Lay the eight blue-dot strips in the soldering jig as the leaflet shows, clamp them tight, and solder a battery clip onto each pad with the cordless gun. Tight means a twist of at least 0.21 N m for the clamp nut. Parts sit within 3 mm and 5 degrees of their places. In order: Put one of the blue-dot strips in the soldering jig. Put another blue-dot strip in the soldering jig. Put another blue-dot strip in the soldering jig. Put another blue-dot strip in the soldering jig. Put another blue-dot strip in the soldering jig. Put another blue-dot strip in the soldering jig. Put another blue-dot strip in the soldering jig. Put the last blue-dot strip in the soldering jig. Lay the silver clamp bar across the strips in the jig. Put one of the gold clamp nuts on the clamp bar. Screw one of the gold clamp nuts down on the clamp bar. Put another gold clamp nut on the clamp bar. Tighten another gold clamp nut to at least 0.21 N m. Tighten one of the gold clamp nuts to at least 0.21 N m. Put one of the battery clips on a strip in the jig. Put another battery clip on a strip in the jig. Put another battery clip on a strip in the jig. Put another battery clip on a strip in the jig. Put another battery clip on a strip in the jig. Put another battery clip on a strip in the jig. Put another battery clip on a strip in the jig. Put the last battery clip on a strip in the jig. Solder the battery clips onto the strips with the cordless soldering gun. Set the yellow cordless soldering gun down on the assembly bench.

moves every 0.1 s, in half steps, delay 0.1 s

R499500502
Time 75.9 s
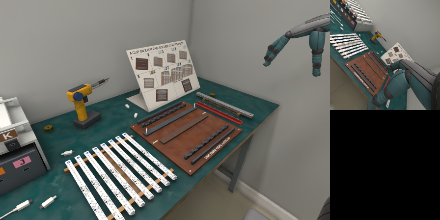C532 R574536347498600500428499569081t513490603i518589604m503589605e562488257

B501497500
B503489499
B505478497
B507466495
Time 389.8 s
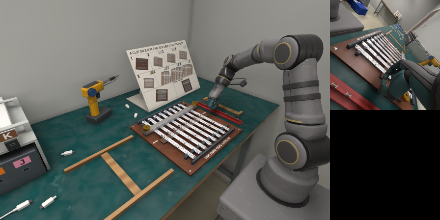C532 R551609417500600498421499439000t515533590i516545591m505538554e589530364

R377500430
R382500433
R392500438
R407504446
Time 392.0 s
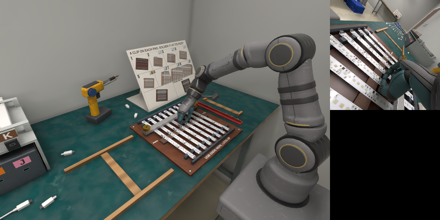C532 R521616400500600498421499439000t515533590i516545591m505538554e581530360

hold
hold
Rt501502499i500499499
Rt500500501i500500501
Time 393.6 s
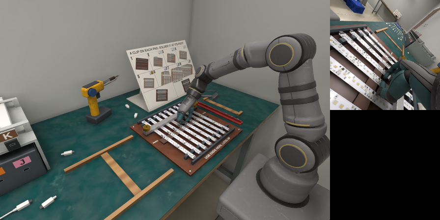C532 R521614400500600498421499439003t515528590i515551591m505536562e581529359

R544462522
R574472532
R603486545
R624494553
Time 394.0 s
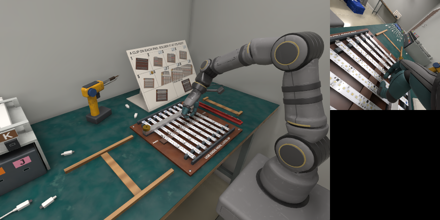C532 R530609404500600498421499439003t515528590i515551591m505536562e585528358

R636498558
R641500560
R640500558
R636500558
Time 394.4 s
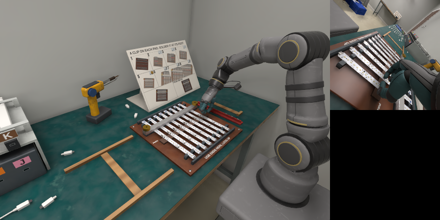C532 R551609413500600498421499439003t515528590i515551591m505536562e589528361

R622504551
R601510545
R572520533
R544528520
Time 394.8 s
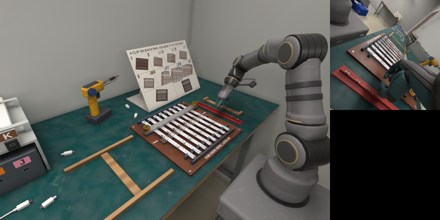C532 R568610420500600498421498439003t515528590i515551591m505536562e592531366

R522528510
hold
R502510501
R500504500
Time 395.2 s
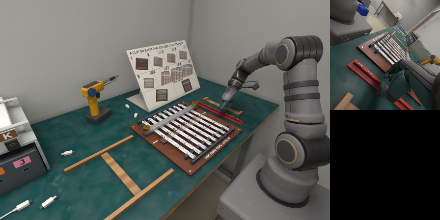C532 R571614421500600498421499439003t515528590i515551591m505536562e592532368

hold
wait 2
R501502498
R503506495
R505510494
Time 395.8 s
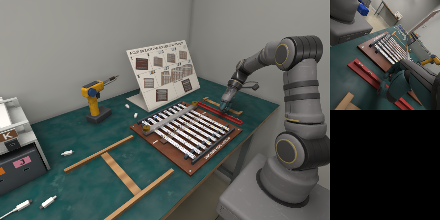C532 R571614421500600498421499439003t515528590i515551591m505536562e592532368

R507514494
R505514494
R503514497
hold
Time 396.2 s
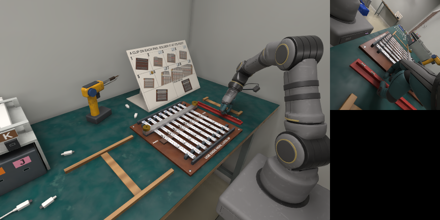C532 R572616420500600498421499439003t515528590i515551591m505536562e592532368

hold
R500502500500498500500
hold
hold
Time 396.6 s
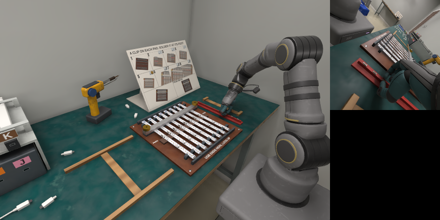C532 R572617420500600498421499439003t515528590i515551591m505536562e592532368

hold
Rt500505500i500496500
hold
Ri500495500
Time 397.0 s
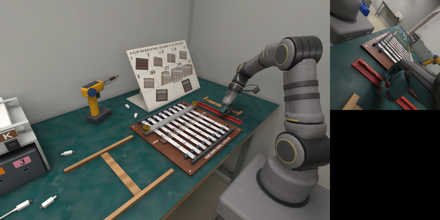C532 R572617420500600498421499439000t515531590i515548592m505536562e592532368

Rt500503500i501495500
Rt500498500i500497500
Rt500500499i500499499
Rt501502498i501498497m500500498
Rm500500497
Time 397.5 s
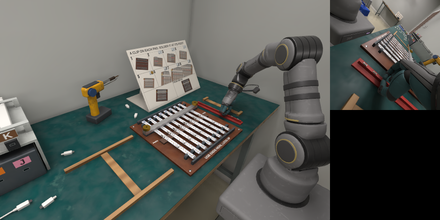C532 R572617420500600498421499439000t515531590i516546592m505536562e592532368

Rt501504499i501497499
Rm500500497
R500494500m500500497
R498488501
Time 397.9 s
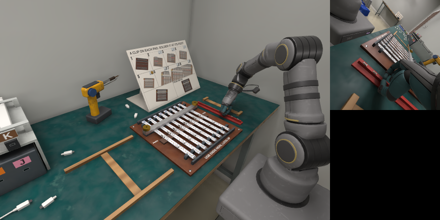C532 R572617420500600498421499439000t515532590i516546592m505536559e592532368

R496474499i500496498m500500497
R491458498
R475456493
R449462484t500503498m500501499
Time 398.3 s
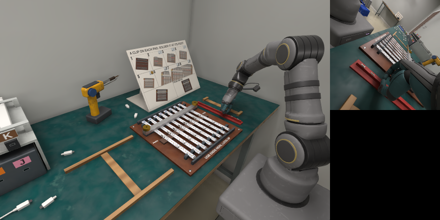C532 R571613420500600498421499439000t515533590i516545591m505536555e592531366

R419478474m500501499
R392488465
R375496460
R364498455
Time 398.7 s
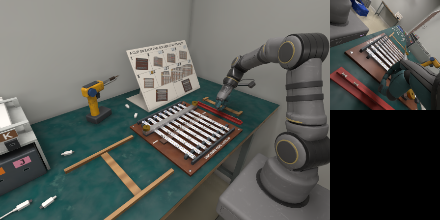C532 R559610416500600498421499439000t515533590i516544591m505537554e590529362

R364498455
R370498457
R385500463
R403508468
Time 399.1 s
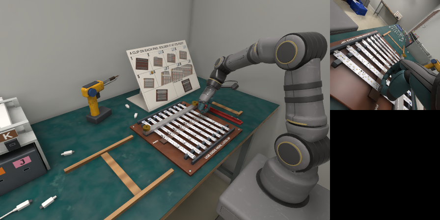C532 R539609409501600498421499439000t515533590i516544591m505537554e586529360

R429516477
R456524486
R479526494
hold
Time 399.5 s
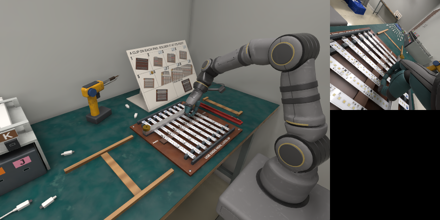C532 R528612406500600498421499439000t515533590i516544591m505537554e583530361

hold
hold
hold
R498502501
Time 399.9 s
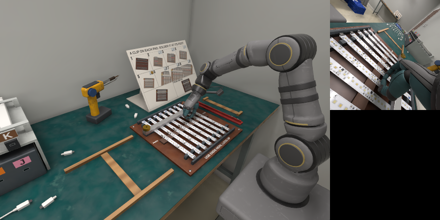C532 R527614405500600498421499439000t515533590i516544591m505537554e583530362

R498504501
R498508499
R498510499
R499510498
R500508500
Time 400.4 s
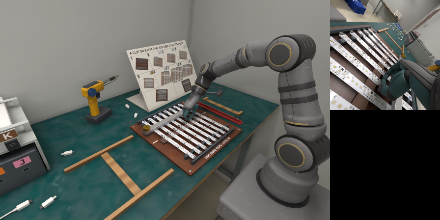C532 R527615405500600498421499439000t515533590i516544591m505537554e582530362

hold
hold
hold
Ri500498500
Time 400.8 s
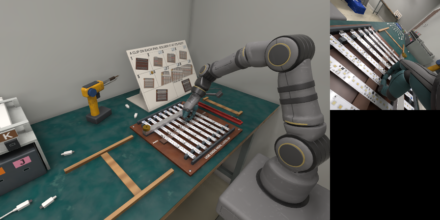C532 R527616405500600498421499439000t515533590i516544591m505537554e582530362

Rt500501500i500499500
Rt500499500i500501500
Rt500498500i500502500
Rt500497500i500503500
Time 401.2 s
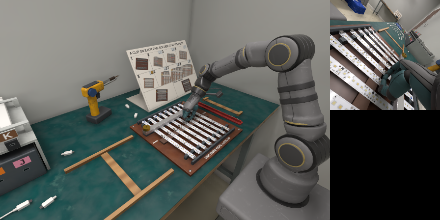C532 R527616405500600498421499439000t515533590i516545591m505537554e582530362

Rt500496500i499505500m500500501
Rm500499504
Rm500500505
R500498500i500502500
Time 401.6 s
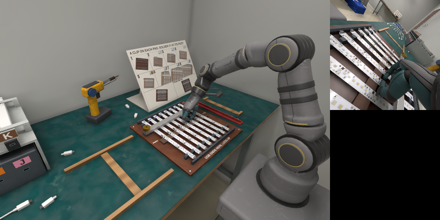C532 R527616405500600498421499439001t515529590i515550591m505537557e582530362

R500490500m500501503
R502480501m500500502
R514468504m500500502
R529460508
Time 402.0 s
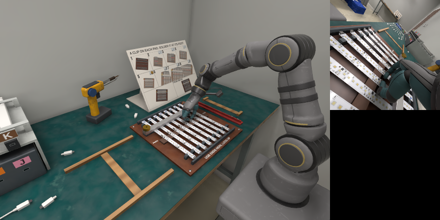C532 R527614405500600498421499439003t515528590i515551591m505537560e583530361

R556466515m500500501
R583478519m500500501
R609490524
R628496529
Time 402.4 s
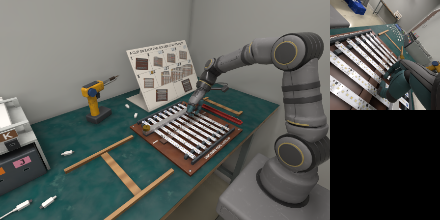C532 R535609407500600498421499439003t515528590i515551591m505537562e587528359

R638498530
R643500531
R638500528
R629502526
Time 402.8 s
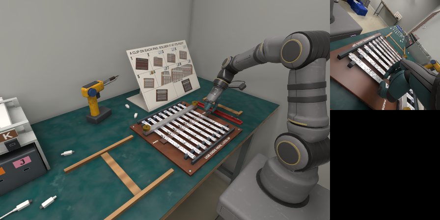C532 R556609412500600498421499439003t515528590i515551591m505537562e591527359

R611508521
R589516517
R558524512
R534530509
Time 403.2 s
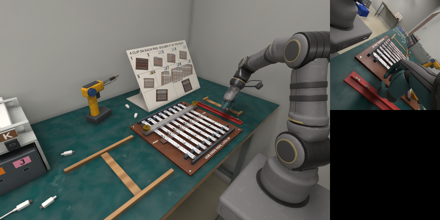C532 R573610415500600498421498439003t515528590i515551591m505537562e594528362

R514524504
hold
hold
hold
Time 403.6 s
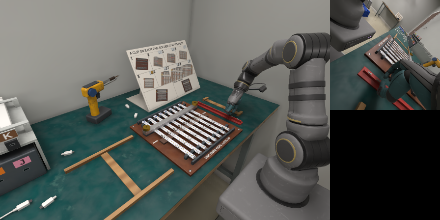C532 R576614416500600498421499439003t515528590i515551591m505537562e594529364

hold
R502502499
R506506498
R507512496
R507516496
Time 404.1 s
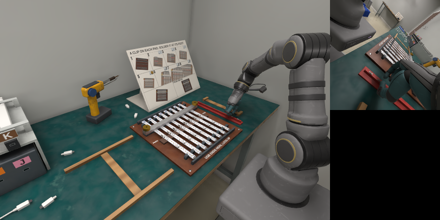C532 R577615415500600498421499439003t515528590i515551591m505537562e594529364

R505516496
R502512499
hold
hold
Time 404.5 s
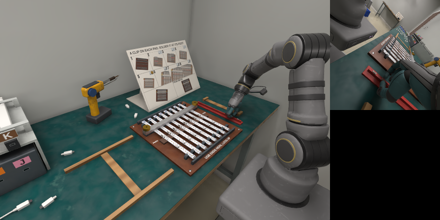C532 R577617415500600498421499439003t515528590i515551591m505537562e594530364

hold
R500500500
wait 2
Rt500504500i500496500
hold
Rt500504500i501496500
Rt500503500i501495500
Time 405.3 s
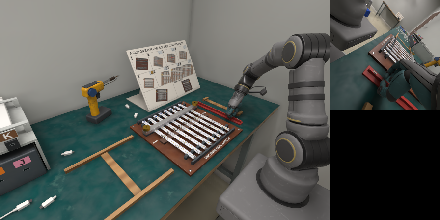C532 R577617415500600498421499439000t515531590i515548591m505537562e594530364

Rt500503500i500499500
Ri500501500
Rt500499500i500498499
Rt500501499i501495498m500500499
R500496500m500500497
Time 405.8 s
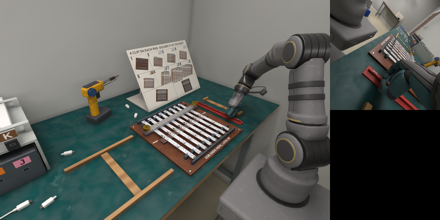C532 R577617415500600498421499439000t515533590i516547592m505537562e594530364

R500490500t500502499
R498478501m500500497
R494462500t500503499i500496498m500500497
R475458499
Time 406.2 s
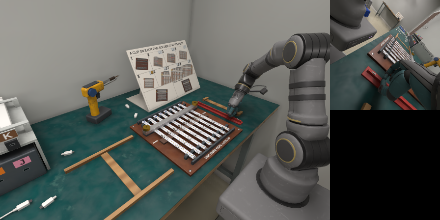C532 R577614415500600498421499439000t515533590i516545592m505537558e595529363

R449464496m500500497
R419476493t501504498
R393488490
R376494489
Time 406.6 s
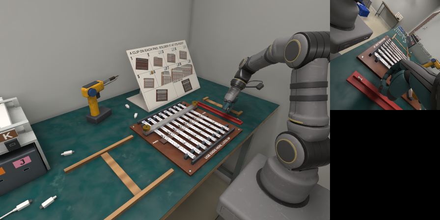C532 R567610414500600498421499439000t515533591i516545592m506537555e593528361

R363498489
R362498487
R371500488
R388502489
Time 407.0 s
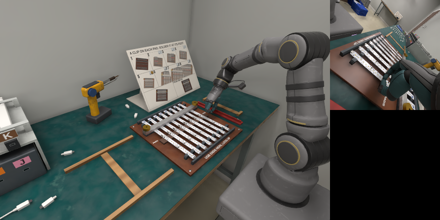C532 R547610412501600498421499439000t515533591i516545592m506537555e588529361

R406510492
R432516495
R458524498e478510511
R479524498
